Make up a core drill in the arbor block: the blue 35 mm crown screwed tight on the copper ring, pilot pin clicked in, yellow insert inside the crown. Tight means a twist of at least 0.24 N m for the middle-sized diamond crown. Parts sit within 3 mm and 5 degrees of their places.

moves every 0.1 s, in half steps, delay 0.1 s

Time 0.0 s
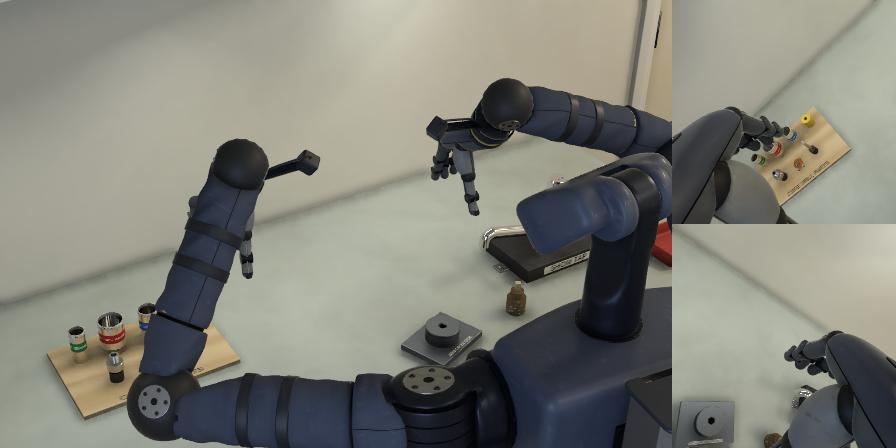C532 R546726630500600500461500592096t515488623i521606624m504606625r487607622l472604602e628708626 L461726589500600500538500408096t515512623i521394624m504394625r487393622l472396602e445733516

hold
B500500494
B500500479
R502500501 L502500501 B500500461
B500500450
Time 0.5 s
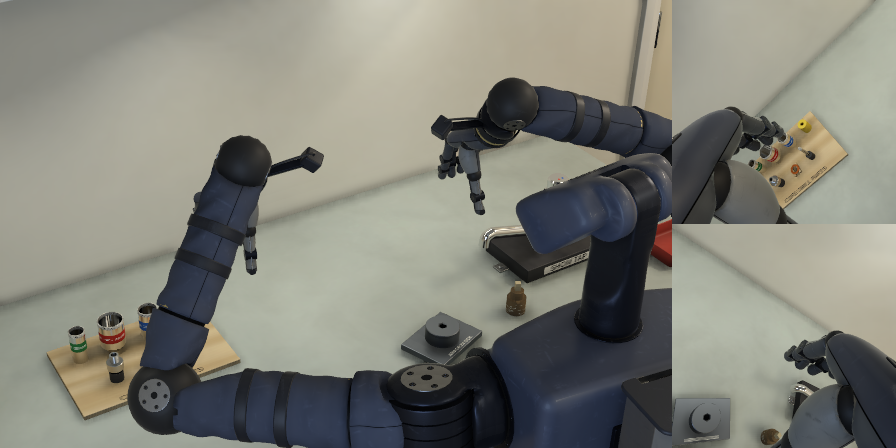C532 R552726632500600500467500594096t515488623i521606624m504606625r487607622l472604602e635708623 L466726596500600500533500406096t515512623i521394624m504394625r487393622l472396602e446733524

L507498504 B500500450
B500500461
B500500479
L493500496
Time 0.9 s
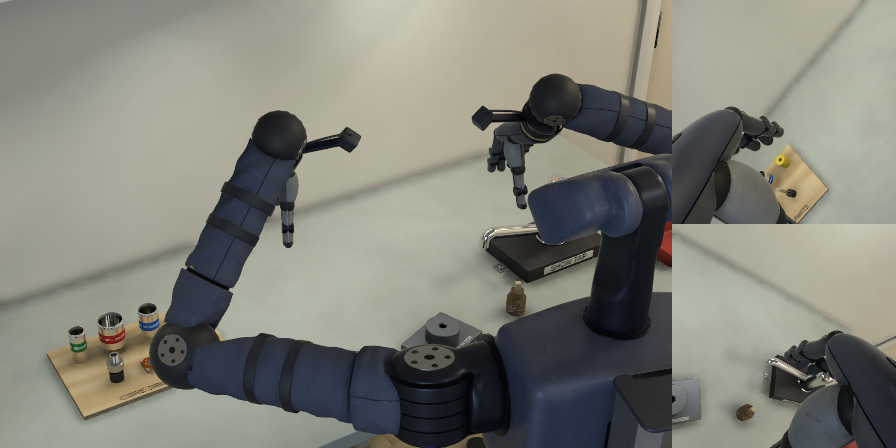C532 R568726635500600500478500598096t515488623i521606624m504606625r487607622l472604602e648708617 L479726610500600500522500402096t515512623i521394624m504394625r487393622l472396602e449733541

hold
hold
L502500500
R502500501
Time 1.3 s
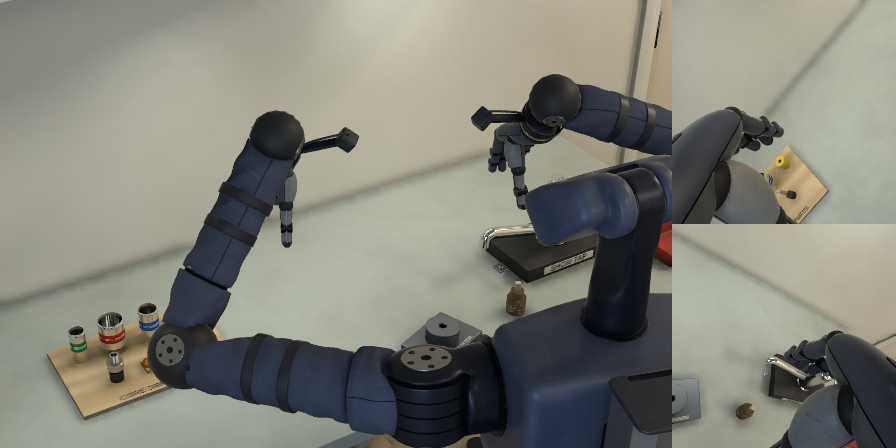C532 R567726635500600500478500597096t515488623i521606624m504606625r487607622l472604602e648708617 L477726610500600500522500402096t515512623i521394624m504394625r487393622l472396602e448733540

hold
hold
hold
hold
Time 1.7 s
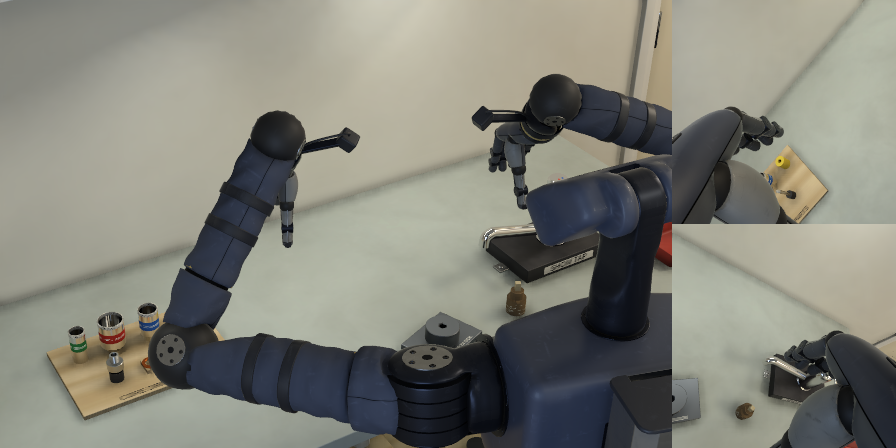C532 R567726635500600500478500597096t515488623i521606624m504606625r487607622l472604602e648708617 L477726609500600500522500402096t515512623i521394624m504394625r487393622l472396602e448733540

R513504519e517494496 L486512501500498500500e493498479
R525506543e533490492 L466526502500494500500e487496456
R540508569e541502492 L445538501500490500500e484502444
R548508585 L430548501500488500500
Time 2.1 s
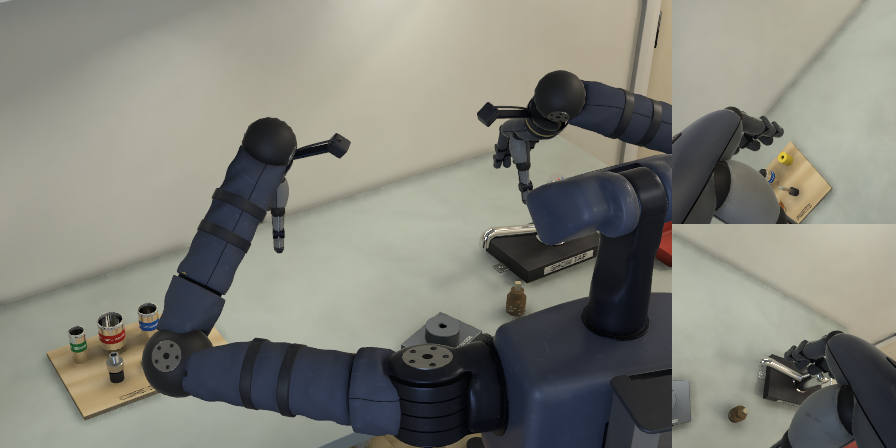C532 R571727641500600500478500597096t515488623i521606624m504606625r487607622l472604602e651707616 L472730610500600500525500403096t515512623i521394624m504394625r487393622l472396602e447733535

R553512596 L420556503500486500500
R554514596 L416558502500484500500
R550514587 L416558502500482500500
R545510573 L417558504502480501500
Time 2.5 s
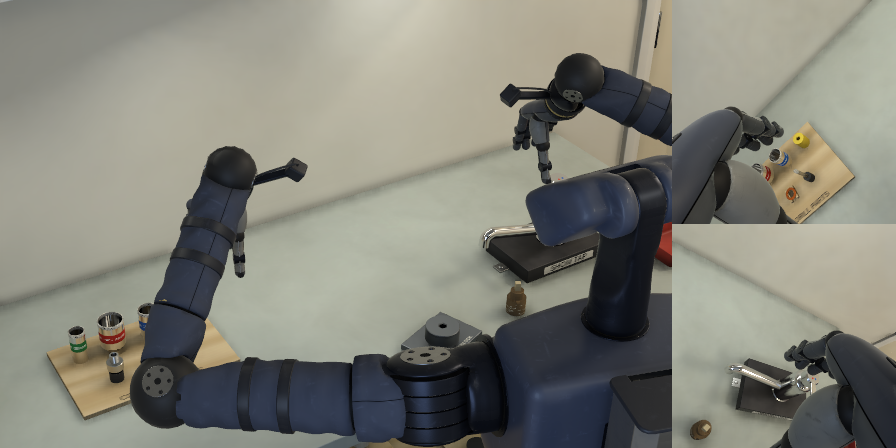C532 R582730662500600499478501597096t515488623i521606624m504606625r487607622l472604602e659710615 L455742610500600499535499406096t515512623i521394624m504394625r487393622l472396602e445735523

R534506555 L418560504502480501500
R524502539 L418562504500480500500
R512500522 L417562504500480500500
L414562503500480502500
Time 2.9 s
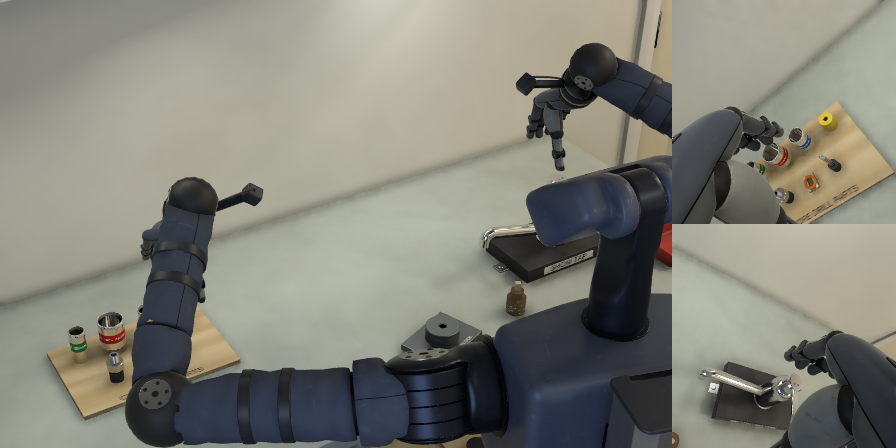C532 R589731673500600500478500597096t515488623i521606624m504606625r487607622l472604602e661713615 L435757612501600500550499414096t515512623i521394624m504394625r487393622l472396602e444737515

L414562501500482502500
L416562502500482500500
L418558502500482500500
L426556502500486502500
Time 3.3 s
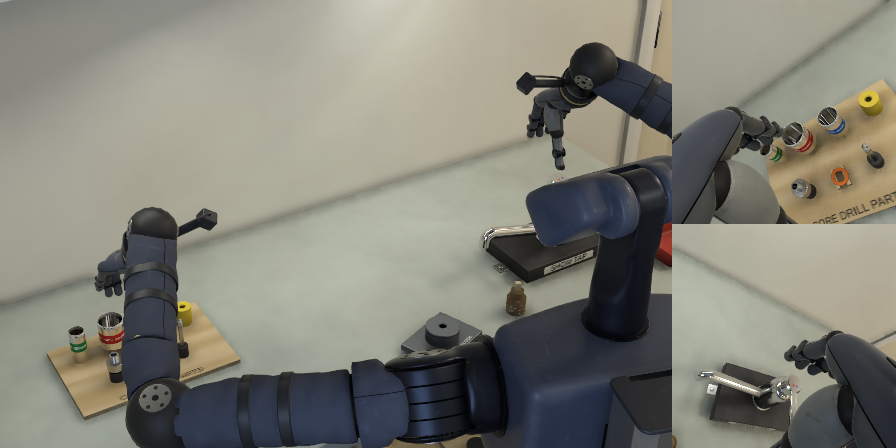C532 R589731673500600500478500597096t515488623i521606624m504606625r487607622l472604602e661713615 L416770612501600499562499421096t515512623i521394624m504394625r487393622l472396602e444739516

L443552502500488502500
L459546502500490502500
L477536499500494502500
L492526500500496500500
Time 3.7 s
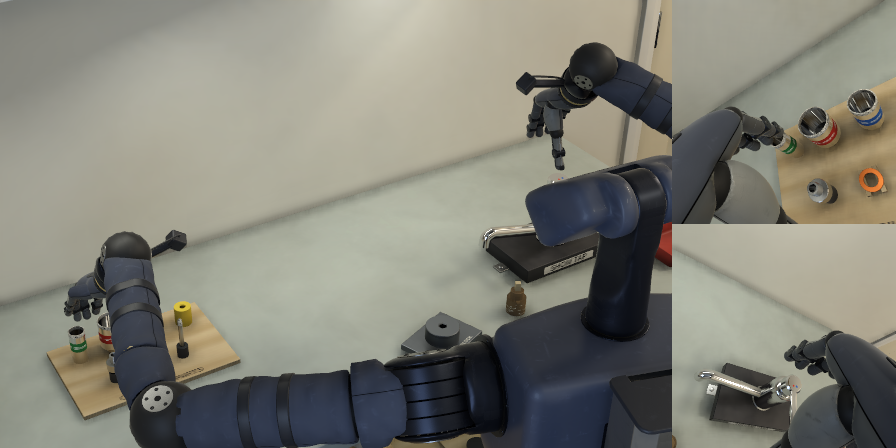C532 R589731673500600500478500597096t515488623i521606624m504606625r487607622l472604602e661713615 L406780612500600499567499426096t515512623i521394624m504394625r487393622l472396602e445742517

L500514500
hold
hold
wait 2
Li501500500r500508501l500501501
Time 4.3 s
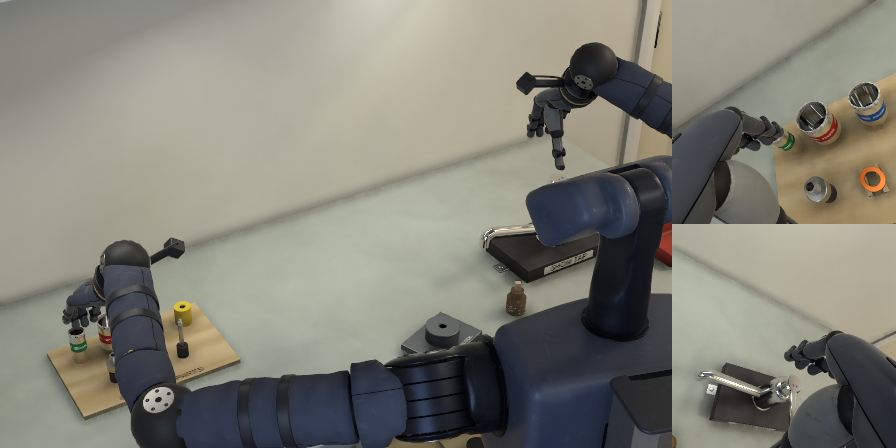C532 R589731673500600500478500597096t515488623i521606624m504606625r487607622l472604602e661713615 L406782612500600499568499427096t515512623i521394624m504394625r487393622l472396602e445742517

Li502500500m501500500r500538496l502520507
Lm502500500r502562471l505552498
Li502500500r502551451l507561471
Lr503524453l505538452
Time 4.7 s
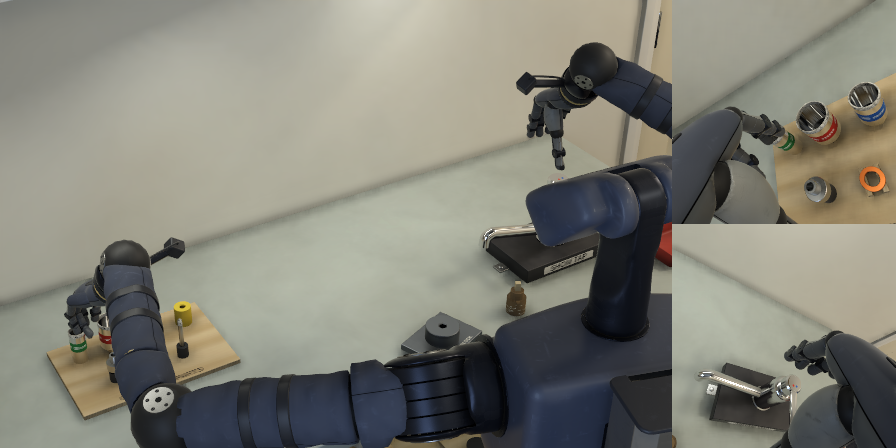C532 R589731673500600500478500597096t515488623i521606624m504606625r487607622l472604602e661713615 L406782612500600499568499427096t515512623i523394624m505394625r488449604l475437606e445742517

Ll502511465
Lr500500491l500499484
Lr500500498
L500508500t500492501i500511501m500508500r500500499l500500497
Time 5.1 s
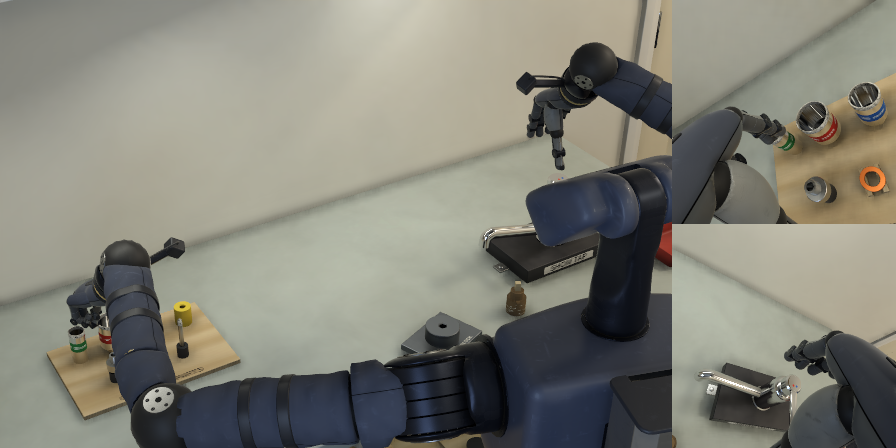C532 R589731673500600500478500597096t515488623i521606624m504606625r487607622l472604602e661713615 L406782612500600499568499427096t515512623i524395624m506394625r490460567l479461561e445742517

L502522501t500488501i500515501m500512500
L502534501t500487501i500513500m500512500
L500536500502500501500t500488500i500511500m500512500
L500538498t500487500i500512500m500512500
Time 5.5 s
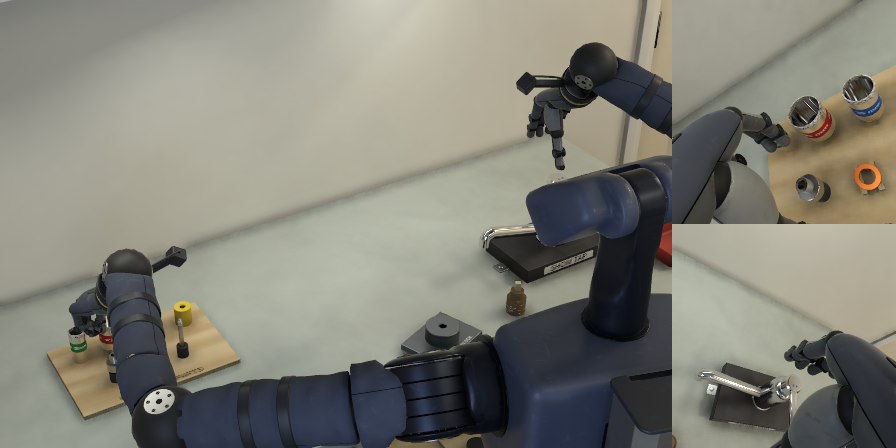C532 R589731673500600500478500597096t515488623i521606624m504606625r487607622l472604602e661713615 L406788612500600500568500426072t515497624i524412625m506409625r490460566l478461560e445744517

L500538498t500488500i500511500m500512500
L500534500t500495500i500505500m500506500
L500528500t500497500i500502500m500505500
L501520498t500497500m500504500
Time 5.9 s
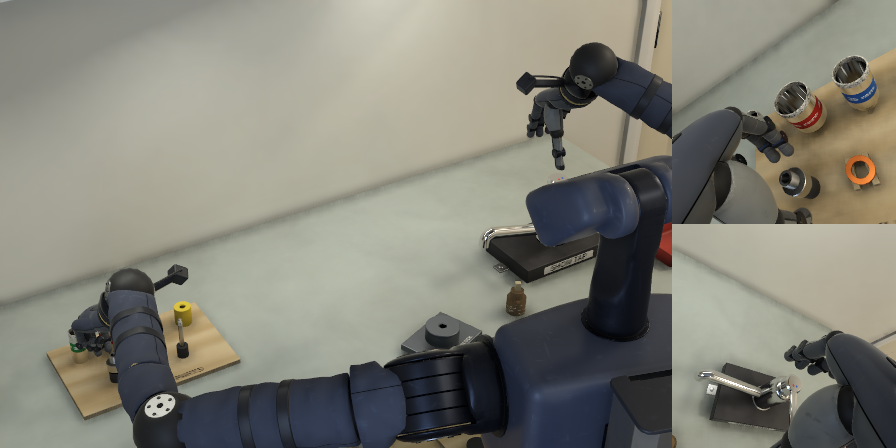C532 R589731673500600500478500597096t515488623i521606624m504606625r487607622l472604602e661713615 L406796612500600500568500426052t515487624i524422625m506420625r490460566l478461560e445746517

Lt499500500i500501500m500501500
L500500500t500493499i499504499m500503499r500499499l501500499
Lt500498500i500501500m500501500r500499500l501500500
Lt501495500i500502500m500503500r500500499
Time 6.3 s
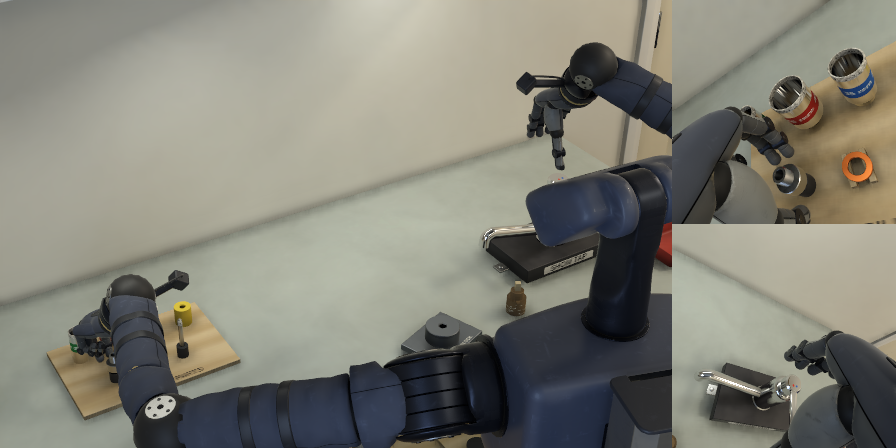C532 R589731673500600500478500597096t515488623i521606624m504606625r487607622l472604602e661713615 L406797612500600500568500427044t515482624i523425625m506423625r490460566l479461559e446746516

L500500500500498500500t500494500i500507500m501507500r500500501
L500500500500496500500t500489500i500512500m501512500
L502498500500496500500t500489500i500511500m500512500
Lt500490500i500510500m500510500
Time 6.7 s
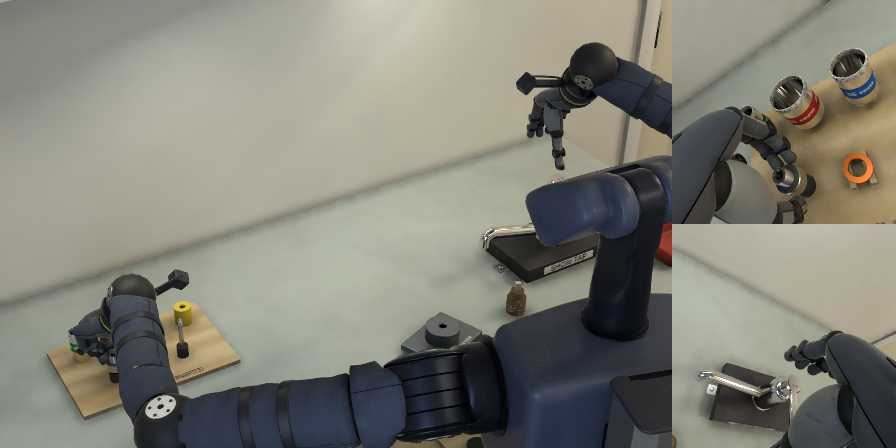C532 R589731673500600500478500597096t515488623i521606624m504606625r487607622l472604602e661713615 L406797612500600500569500428024t515473624i524434625m507434625r490460567l479461560e446746517

Lt500501500i500501500m500501500
Lt501493498i499503499m500503498r500500498l500500499
L500492498t501484495i499506498m499506497r500500497l500500497
L500474498t502478493i498510497m499509496r500500497
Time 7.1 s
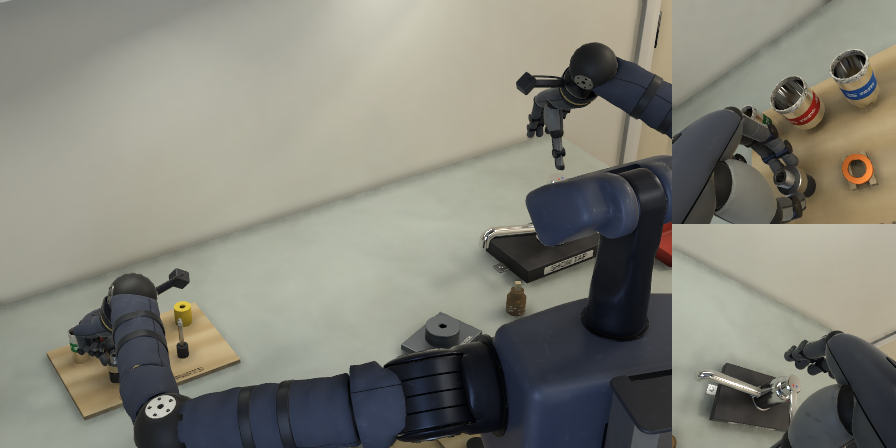C532 R589731673500600500478500597096t515488623i521606624m504606625r487607622l472604602e661713615 L406797612500600500570500428022t515473624i524436626m507436625r490460565l479461559e446746517

L504450499t502480493r500500497l501500497
L511434501500502500500t502480493i498512496m500511495r500500497
L532432504500506500500m500511496r500500497l501499498
L560444510500510500500r500500497l500500498
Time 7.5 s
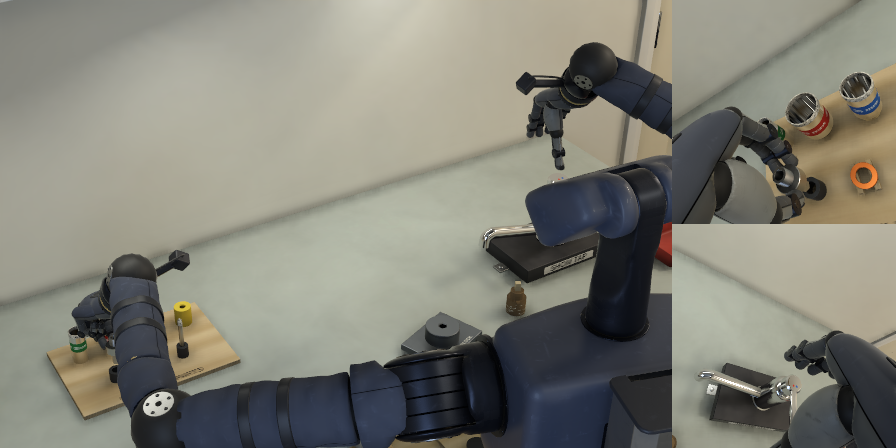C532 R589731673500600500478500597096t515488623i521606624m504606625r487607622l472604602e661713615 L409784612500600501568501427020t515471624i523436625m506436625r490460561l479461555e445743516

L586466516500512500500
L603486518500512498500r500499497l500500498
L610498518498512499500
L610502520498514500500
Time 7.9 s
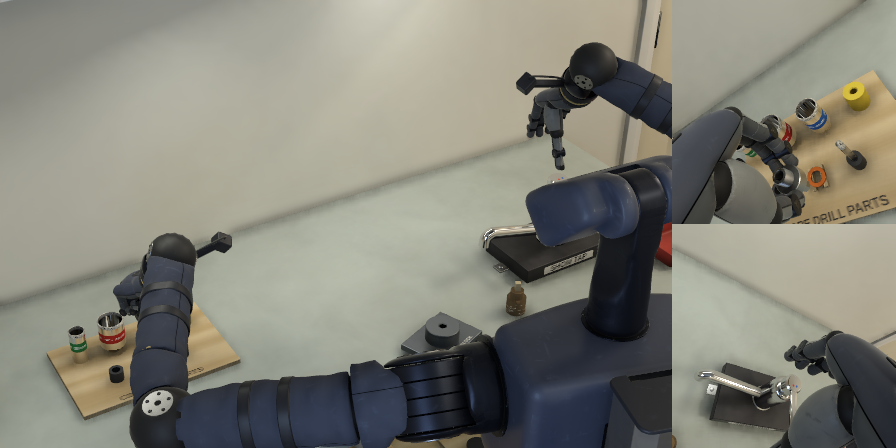C532 R589731673500600500478500597096t515488623i521606624m504606625r487607622l472604602e661713615 L430780616500600500561500421020t515471624i524436625m506436625r491459558l479460553e445743516

L612502520500516500500r499499498l500499499e503508520
L612502520500516498500
L610500518500516498500
L610502518500518498500t501480494r500498499l500499499
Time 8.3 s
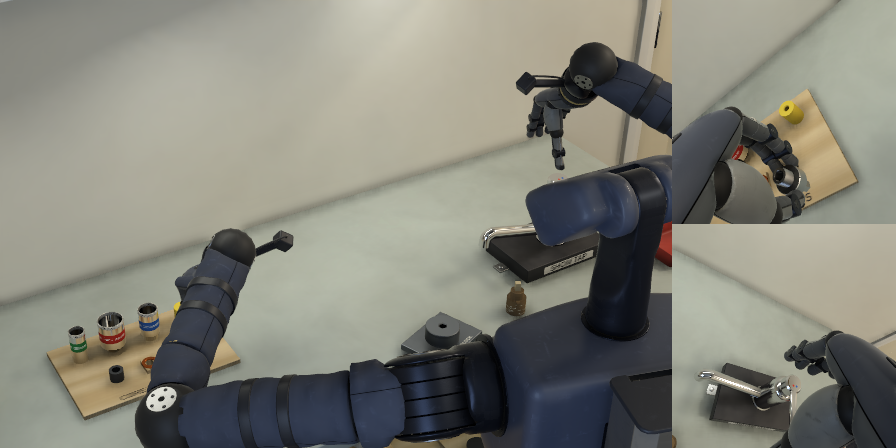C532 R589731673500600500478500597096t515488623i521606624m504606625r487607622l472604602e661713615 L454780620500600500552500414020t515471624i524436625m506436625r490458556l479459552e446746522

L610502518500518500500
L610502520500516500500
L610502520500516498500
L612504518500518498500
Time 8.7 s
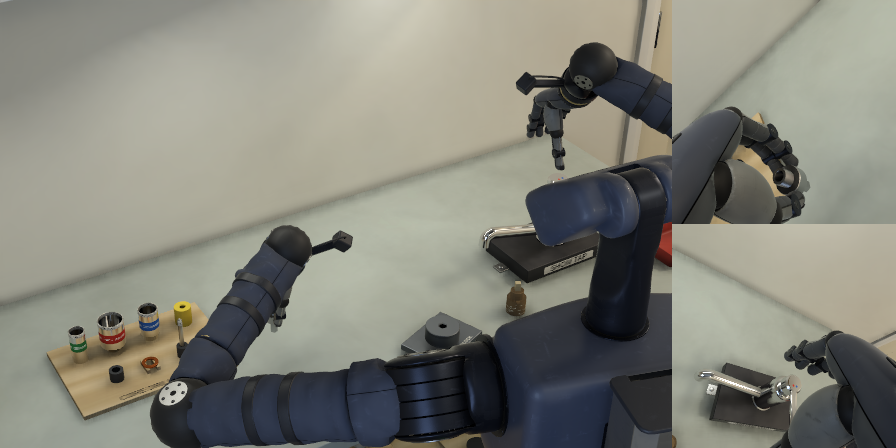C532 R589731673500600500478500597096t515488623i521606624m504606625r487607622l472604602e661713615 L478781624500600500540500409020t515471624i523436625m506436625r490457556l478459551e450753533

L612506518500518500500
L612504520500516500500e533520568
L612500520500516500500e538518571
L610500518500516500500
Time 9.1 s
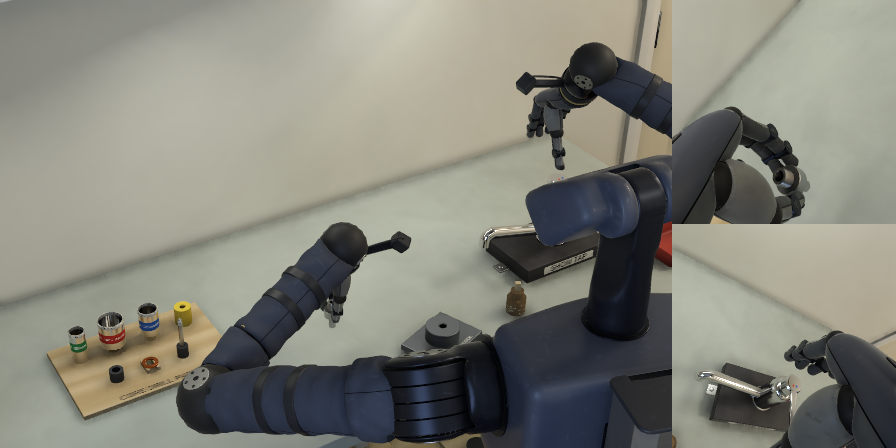C532 R589731673500600500478500597096t515488623i521606624m504606625r487607622l472604602e661713615 L502782628500600500529500404020t515471624i523436625m506436625r490457556l478459551e457758548

L610502518500516498500
L610498520500516498500
L608496521500514500500
L606498519500512500500
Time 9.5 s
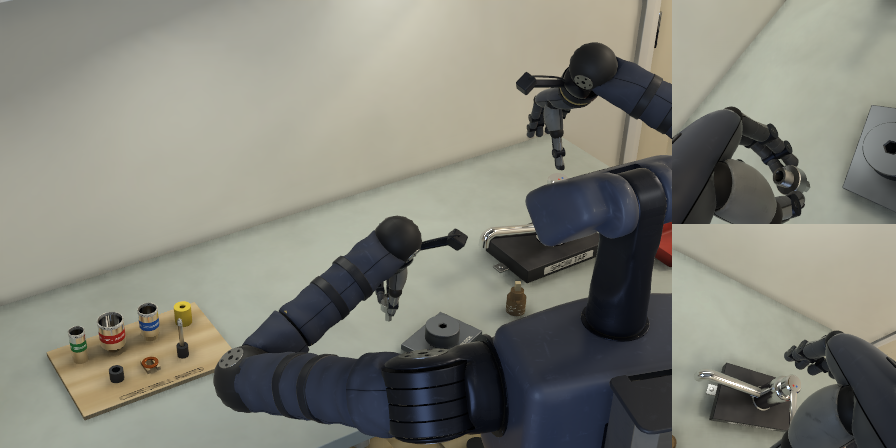C532 R589731673500600500478500597096t515488623i521606624m504606625r487607622l472604602e661713615 L523782632500600500518500402020t515471624i523436625m506436625r490457556l478459551e466761559

L595500518500512500500
L580504513502510500500e549500541
L558508508502506500500
L536514504500504500500
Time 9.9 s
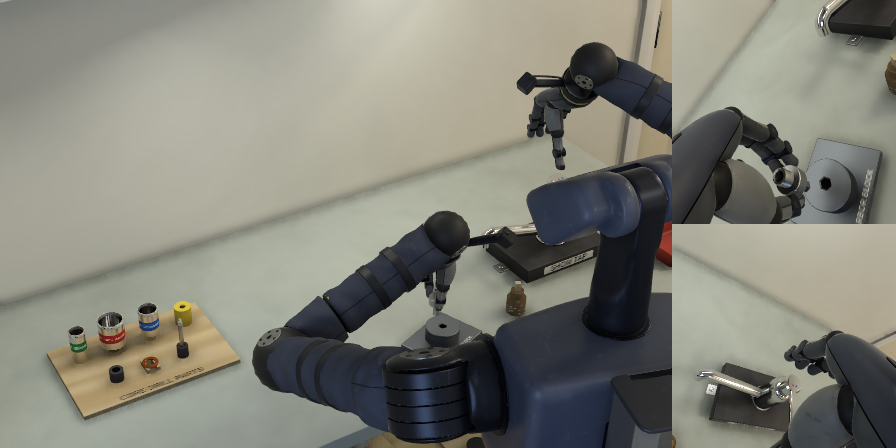C532 R589731673500600500478500597096t515488623i521606624m504606625r487607622l472604602e661712615 L544783636500600500510500401020t515471624i524436625m506436625r490457556l478459551e481763572

L517514502
L504508501
hold
hold
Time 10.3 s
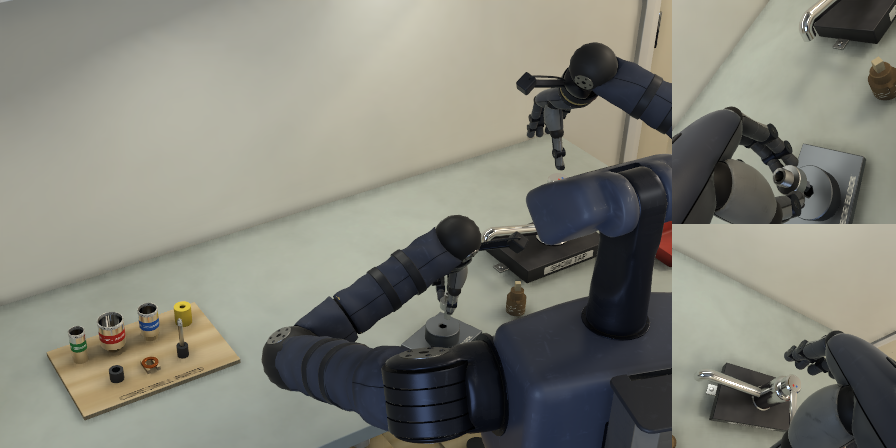C532 R589731673500600500478500597096t515488623i521606624m504606625r487607622l472604602e661712615 L546785636500600500510500400020t515471624i524436625m506436625r490457556l478459551e482764573

hold
L494510501
L488524503500498498500
L490526500
L496520499
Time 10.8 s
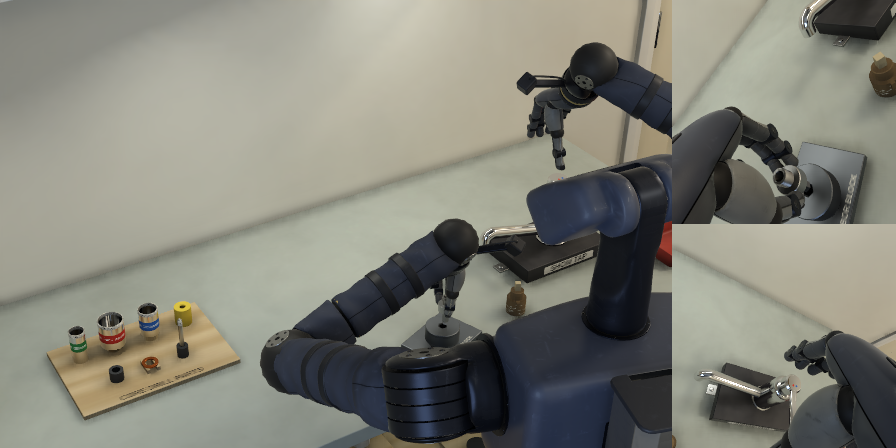C532 R589731673500600500478500597096t515488623i521606624m504606625r487607622l472604602e661712615 L544788637501600499510499401020t515471624i524436625m506436625r490457556l478459551e481766571

L500510500
hold
L500500500
hold
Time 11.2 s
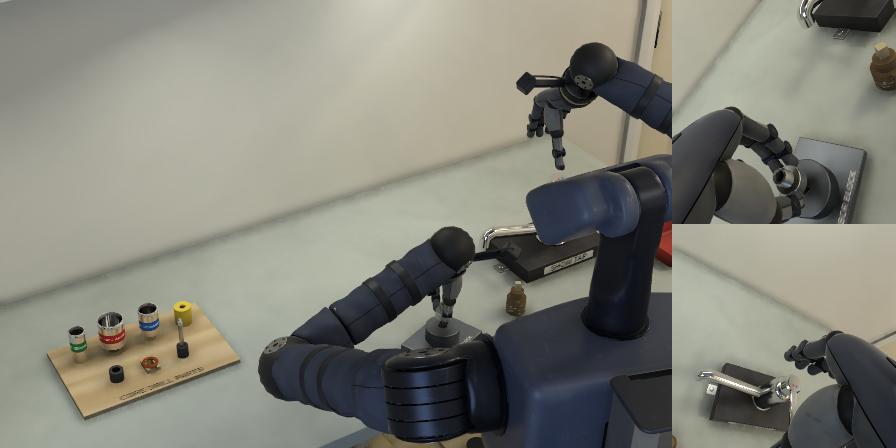C532 R589731673500600500478500597096t515488623i521606624m504606625r487607622l472604602e661712615 L544790637501600499510499401020t515472624i523437625m506436625r490457556l478459551e481766571

L500502500
L500508498
L500518498
L500522500
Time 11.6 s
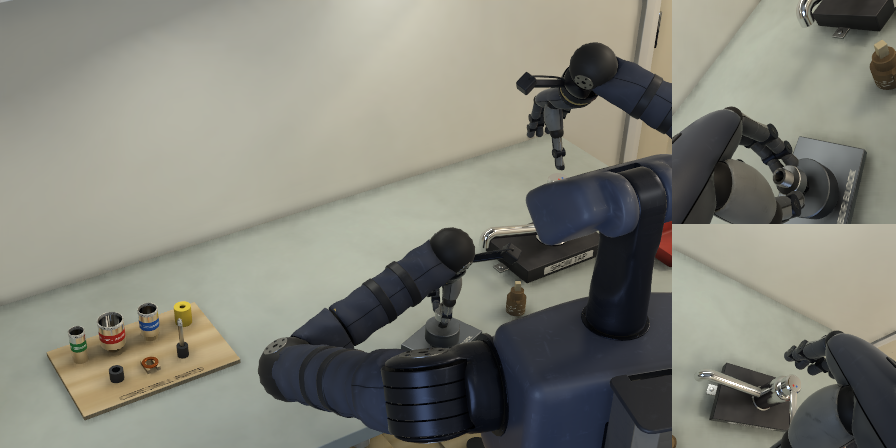C532 R589731673500600500478500597096t515488623i521606624m504606625r487607622l472604602e661712615 L544792636501600500510499401020t515472624i523437625m506436625r490457556l478459551e481767570

L500518500
L500510500
hold
hold
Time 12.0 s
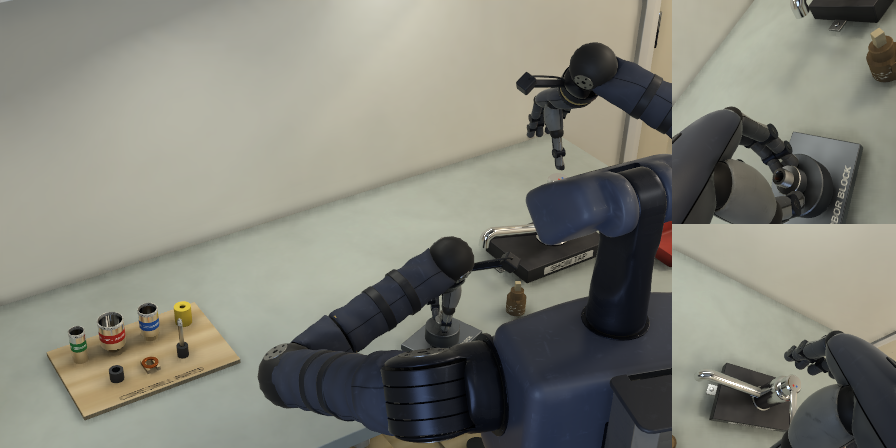C532 R589731673500600500478500597096t515488623i521606624m504606625r487607622l472604602e661712615 L544795636501600500510500401020t515472624i523437625m506437625r490457556l478459551e481769569

L500500500t501489497i499506498m500505498
L500494500t501500500i500501500m500501500
L502476500t500501500i500498500m500499500
L498456500500498500500t500502500i500497500m500497500
L481448498500490500500t500503500i500496500m500496500
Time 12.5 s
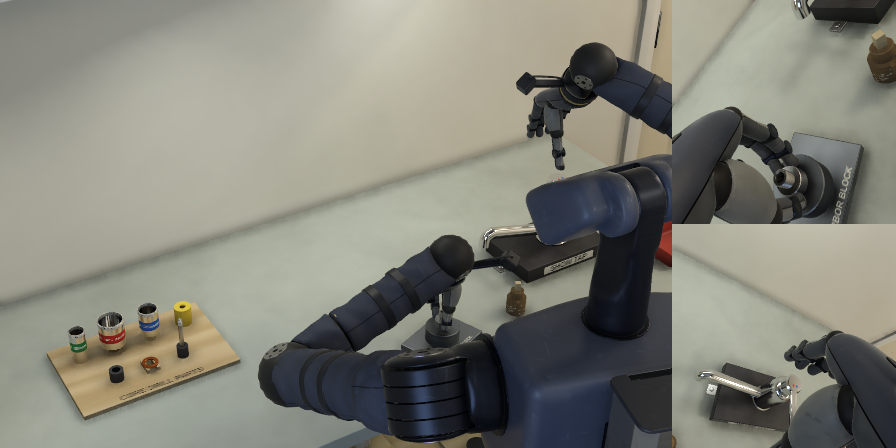C532 R589731673500600500478500597096t515488623i521606624m504606625r487607622l472604602e661712615 L544792636501600499511499401024t515474624i524435625m506435625r490457556l478459551e481767570

L461454493500482500500t500507500i500492500m500492500r500501502l500501501
L432470490500474500500t500509500i500490500m500489500r500504503l501502505e465482484
L409486490500468500500i500492500r500501505l500501504e455486470
L402496485500464500500r500501503l500501503e456492463
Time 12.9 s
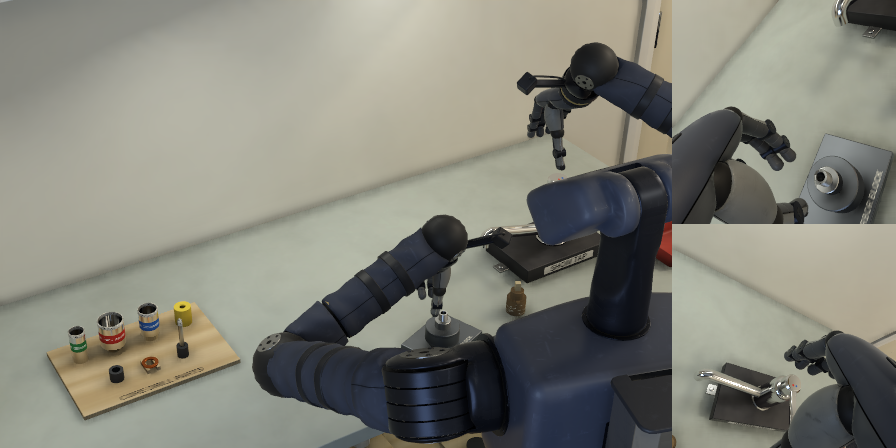C532 R589731673500600500478500598096t515488623i521606624m504606625r487607622l472604602e661713615 L533784635501600500526500403042t515482624i524425625m506425625r490460558l479460554e475763567

L405500482500462500500r500499505l500500502
L407500484498462500500
L408498486499462502500l501500502
L410498487499460502500r500500502
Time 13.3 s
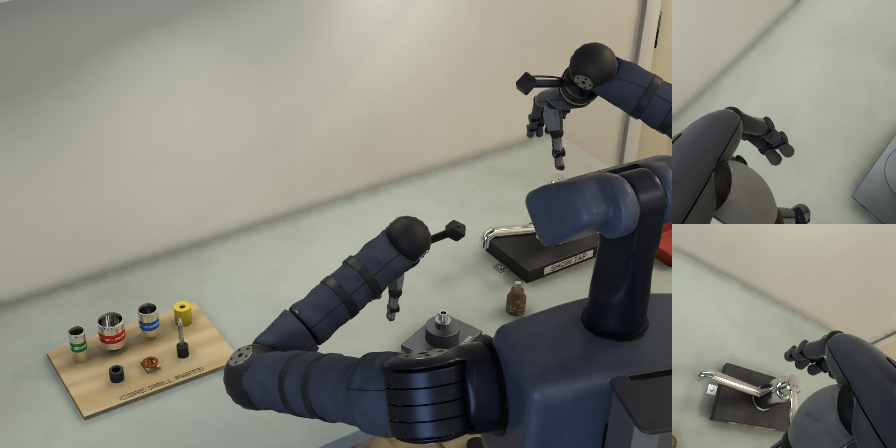C532 R589731673500600500478500597096t515488623i521606624m504606625r487607622l472604602e661713615 L512783632501600500552499414046t515484624i524423625m506422625r490459564l478460556e467762559

L411498489500460500500l500500502
L413494490500462500500r500501501l500500502e475486473
L415494488499462502500r500501501
L417494488500462502500
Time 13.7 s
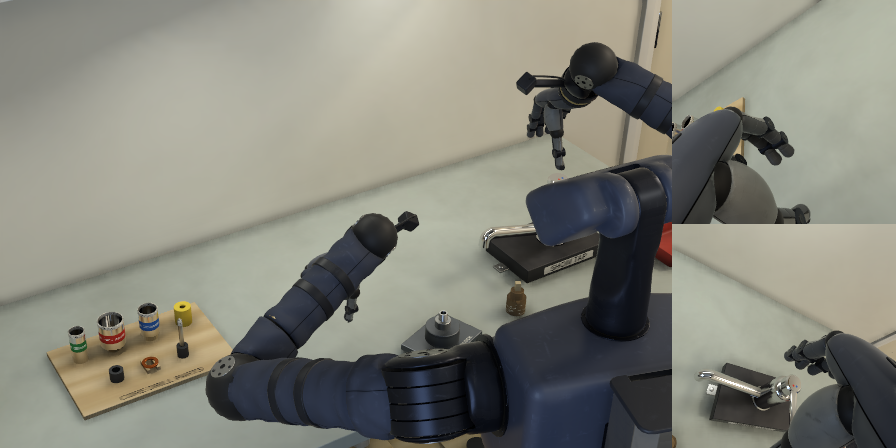C532 R589731673500600500478500597096t515488623i521606624m504606625r487607622l472604602e661712615 L496783630501600500572499431047t515484624i524423625m506422625r490459565l478461559e463761555

L417498488500462500500
L417498488500462500500
L417500488499462502500
L415500488499462502500
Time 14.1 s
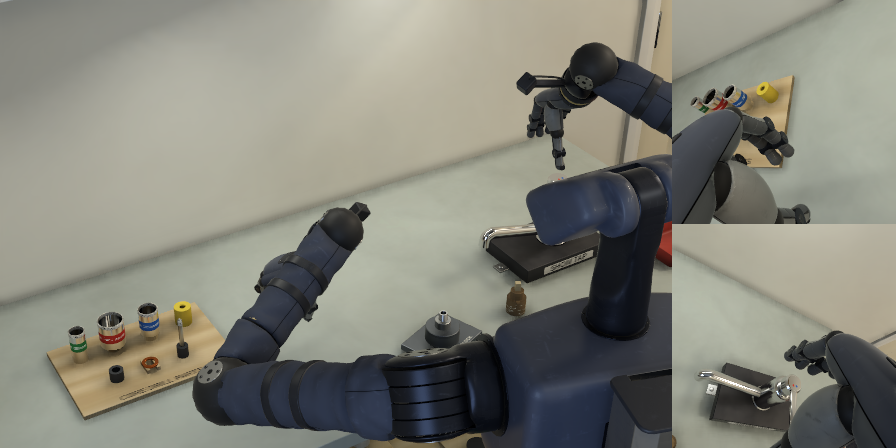C532 R589731673500600500478500597096t515488623i521606624m504606625r487607622l472604602e661712615 L475782627501600500590499457047t515484624i524423625m506422625r490460566l478461559e459759549

L415500488500462500500e487484489
L413498490500460500500
L411494491500462502500
L409494490500462502500
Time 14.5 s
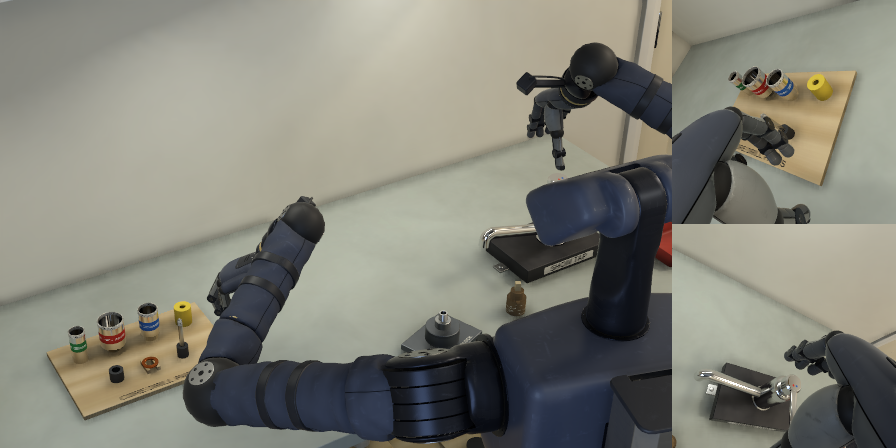C532 R589731673500600500478500598096t515488623i521606624m504606625r487607622l472604602e661713615 L456782625501600500599499485047t515484624i524423625m506422625r490460566l478461559e456756547

L406494486500462502500
L403494483500462502500
L403496483500464500500
L412496487500470500500
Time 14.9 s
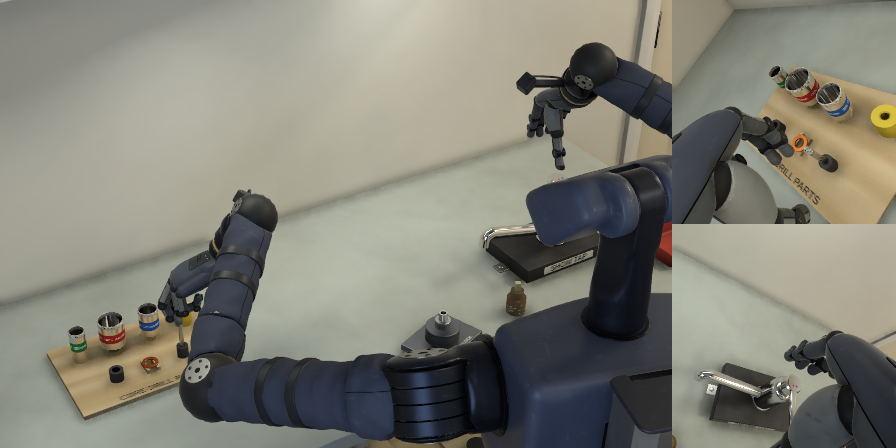C532 R589731673500600500478500597096t515488623i521606624m504606625r487607622l472604602e661713615 L435781622500600500599500514047t515484624i524423625m506422625r490460566l478461559e456754547

L428496491500476502500
L447498494500484502500
L466498496500490502500
L483500498
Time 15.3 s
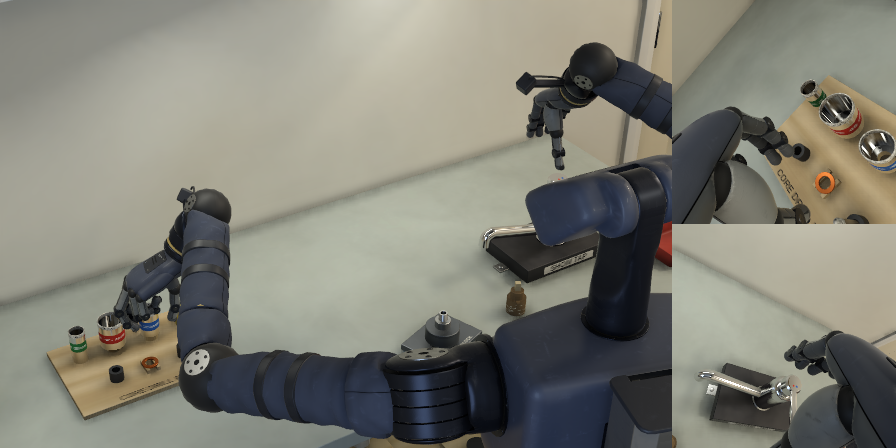C532 R589731673500600500478500597096t515488623i521606624m504606625r487607622l472604602e661713615 L421780620501600500596499530047t515484624i524423625m506422625r490460566l478461559e456751550

hold
hold
hold
Lt500501500i500498500m500501500
Lt500507501i498491501m499511495
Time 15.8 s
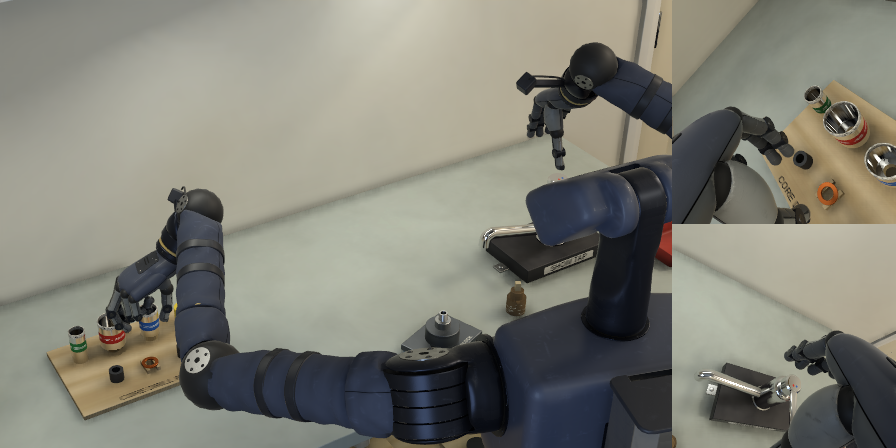C532 R589731673500600500478500597096t515488623i521606624m504606625r487607622l472604602e661713615 L419780620500600500595500531047t515484624i524423625m506422625r490460566l478461559e456751550

Lt500517501i495484501m499526480
Lt501521500i495478499m500531460
Lt500520497i494482497m500518462
Li496489497m501506476
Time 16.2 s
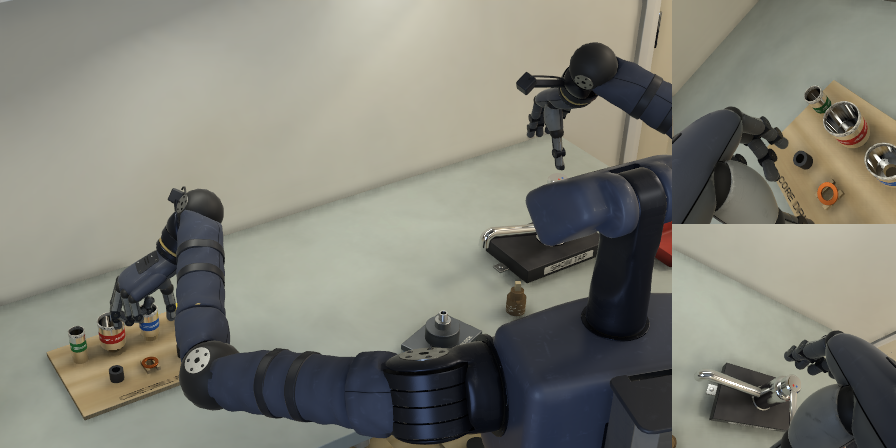C532 R589731673500600500478500597096t515488623i521606624m504606625r487607622l472604602e661713615 L419780620500600500595500531061t515503625i519401626m505454593r490460566l478461559e456751550

Lm501502492
Lm500501494
Lt500501500
Lt500499501i499502501
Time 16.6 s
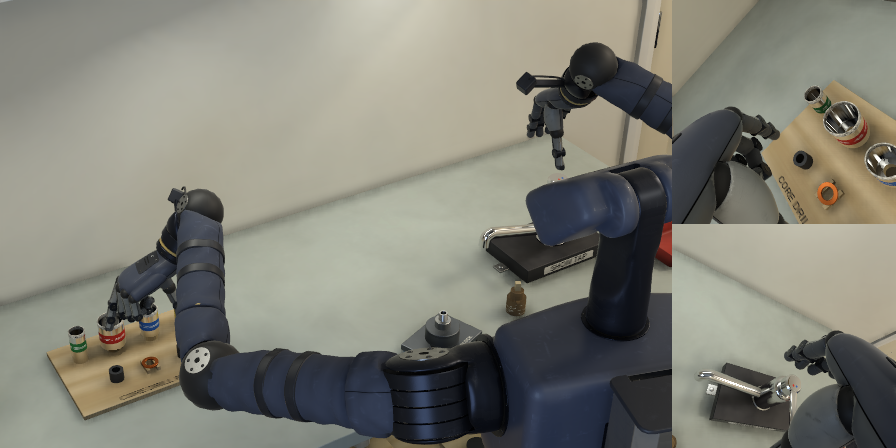C532 R589731673500600500478500597096t515488623i521606624m504606625r487607622l472604602e661713615 L419780620500600500595500531072t515512623i516394624m506457576r490460566l478461559e456751550

L500506500t500484502i499516502e498496499
L500514500t501483502i500518502
L500520500
L502524500t500491500i500510500
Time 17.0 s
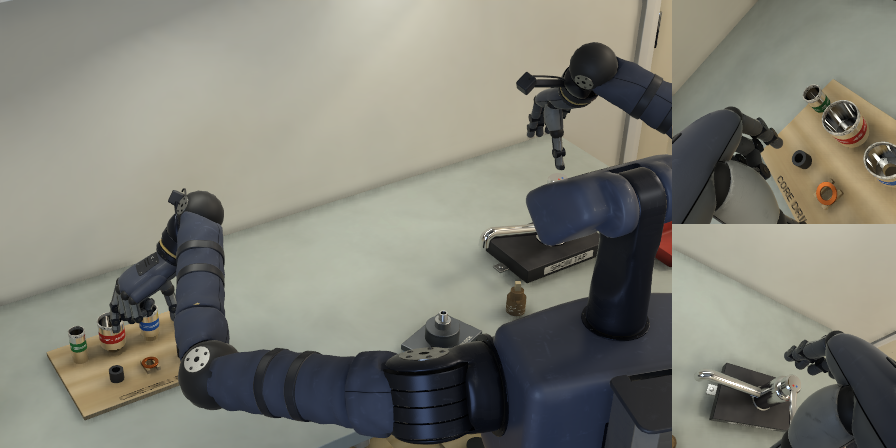C532 R589731673500600500478500597096t515488623i521606624m504606625r487607622l472604602e661712615 L419782620500600500595500531049t515497625i515411626m506456575r490460566l478461559e456752549

L500524500t500490500i500511500
L500524500t500489500i500511500
L500522502t500491500i500504500
L502522501t500502500i500502500
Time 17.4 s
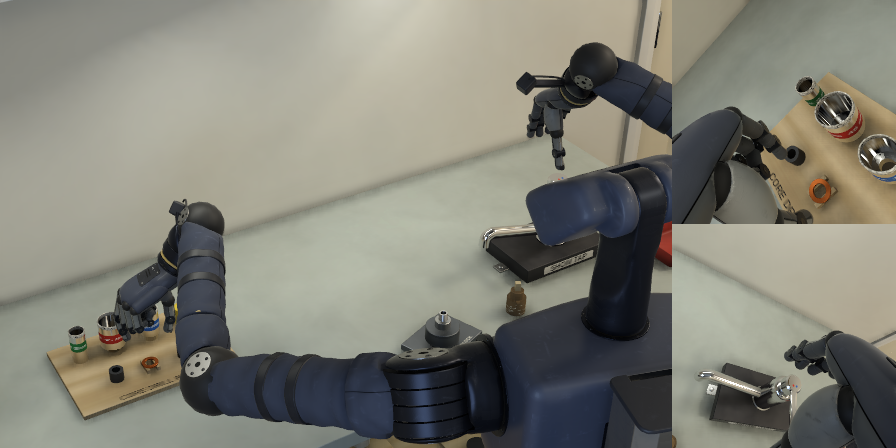C532 R589731673500600500478500597096t515488623i521606624m504606625r487607622l472604602e661713615 L419788620500600500595500531031t515485625i515423626m506456574r490460566l478461559e456754549

L500522502t500497499i501509499m500500499r500500499
L500522500i500504500m501500500r499500500
L500522500t500495500r500500501
L500522502t500496500i500503500r500500501
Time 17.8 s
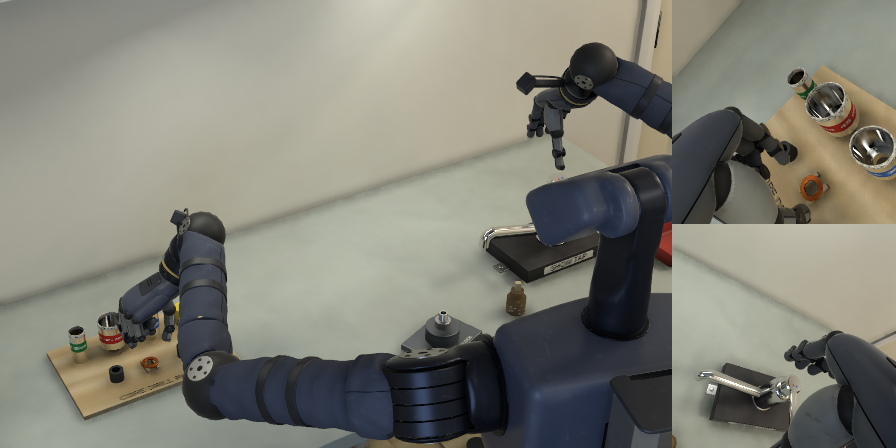C532 R589731673500600500478500597096t515488623i521606624m504606625r487607622l472604602e661713615 L420792620500600500595500531025t515483624i516429625m506457574r490460566l478461559e457755548

L500522502t500498500i500499500m499500500
L502522500
L502524500
L502524500
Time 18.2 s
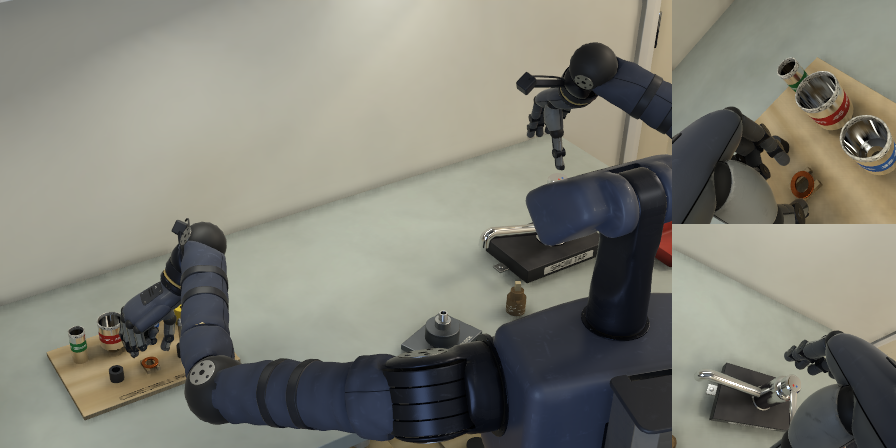C532 R589731673500600500478500597096t515488623i521606624m504606625r487607622l472604602e661713615 L420797620500600500595500530023t516479624i516427626m506457574r490460566l478461559e458758548

L500522498
L498520499
L500514498
hold
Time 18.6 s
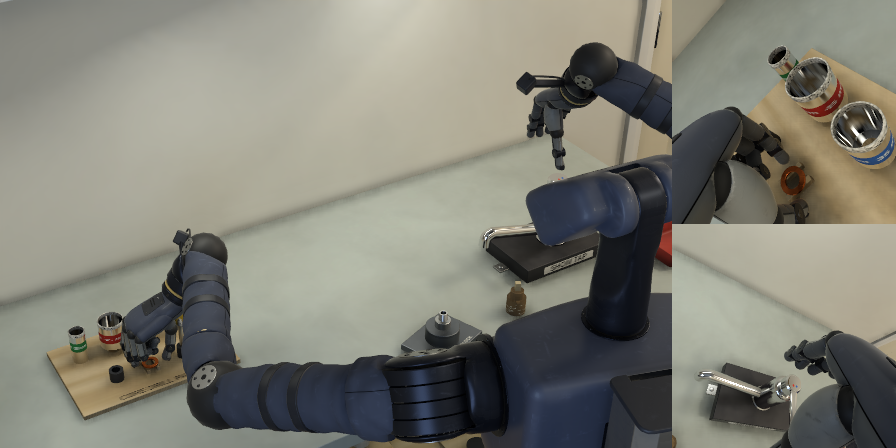C532 R589731673500600500478500597096t515488623i521606624m504606625r487607622l472604602e661713615 L420802620500600500595500531023t516479624i516427626m506457574r490460566l478461559e458759548

L500500500
hold
Li499502500
Lt499496500i499506500
hold
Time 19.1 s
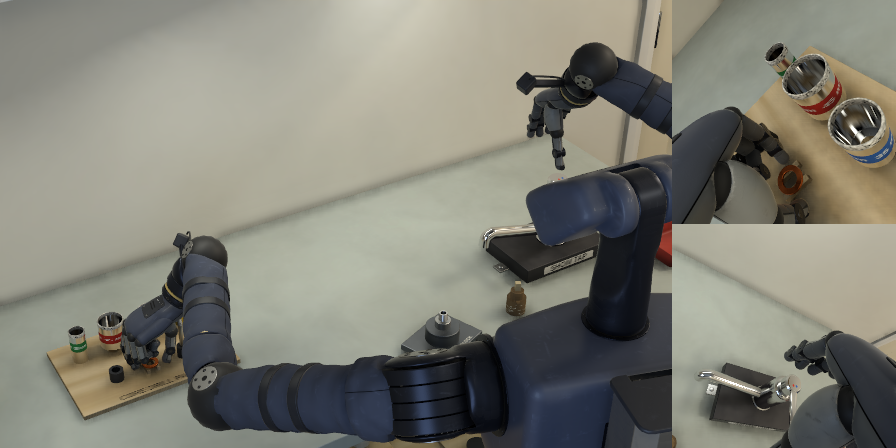C532 R589731673500600500478500597096t515488623i521606624m504606625r487607622l472604602e661713615 L420803620500600500595500531023t516479624i515427626m506457574r490460566l478461559e458759548

Lt500496500i500507499
Lt500496500i500507499
Lt500496500i500506500
Lt500496500i501500500
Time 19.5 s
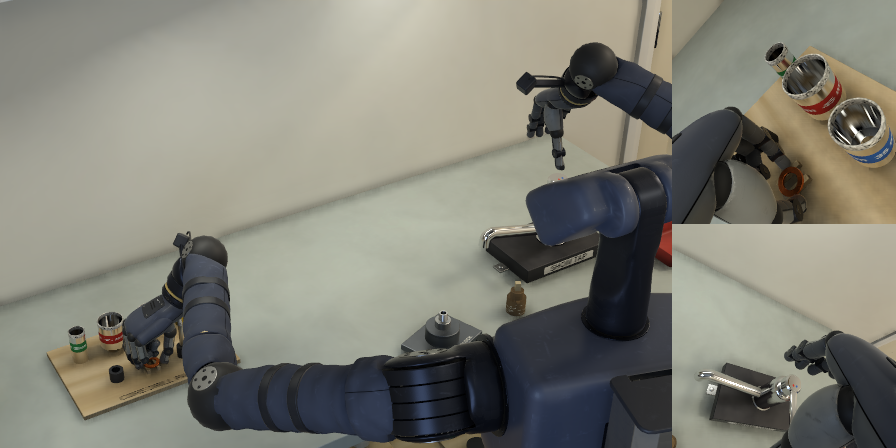C532 R589731673500600500478500597096t515488623i521606624m504606625r487607622l472604602e661713615 L420803620500600500595500531014t515474624i515434626m506457574r490460566l478461559e458759548

Li501504499r500500499
Lt501496499i501507498m500500497r500500497l500500498
Ll501500497
Lt501495499i501508498m501500497r500500497
